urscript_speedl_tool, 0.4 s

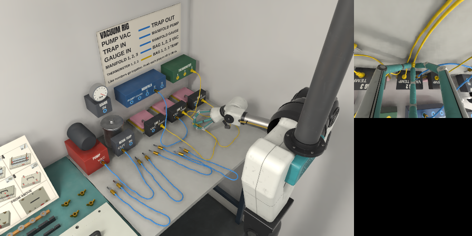R 98 1078 1241, -63 68 38, -74 -37 -56, 6, tips 0 -12 199, 9 7 199, -5 3 198. Base. Camera 1101, 0 64 77, 100 0 0

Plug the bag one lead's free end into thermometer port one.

speedl(in_tool([0.030, -0.040, -0.051, 0.16, -0.09, 0.18]), a=5)
rq_move(255)
set_thumb([0.000, 0.000, 0.000])
set_index([0.000, 0.000, 0.000])
set_middle([0.000, 0.000, 0.000])
set_base([0.000, 0.000, 0.000])
